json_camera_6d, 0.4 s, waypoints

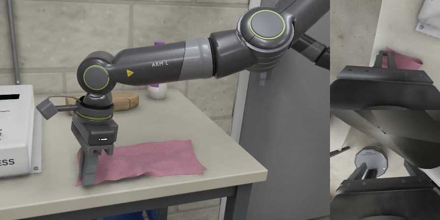R 397 -121 1330, -5 93 37, 44 -31 84, 110. L -153 128 653, -18 93 33, -48 -37 79, 13. Camera 1207, 6 -93 -37
{"right": {"position": [0.397, -0.121, 1.330], "rotation": [-0.894, -0.210, 0.396, 0.445, -0.307, 0.842], "gripper": 0.110}, "left": {"position": [-0.153, 0.128, 0.653], "rotation": [-0.856, 0.015, -0.517, -0.484, -0.375, 0.791], "gripper": 0.013}}

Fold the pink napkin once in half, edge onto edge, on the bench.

{"right": {"position": [0.397, -0.121, 1.330], "rotation": [-0.894, -0.209, 0.396, 0.445, -0.307, 0.841], "gripper": 0.110}, "left": {"position": [-0.153, 0.136, 0.656], "rotation": [-0.860, 0.010, -0.511, -0.477, -0.376, 0.795], "gripper": 0.018}}
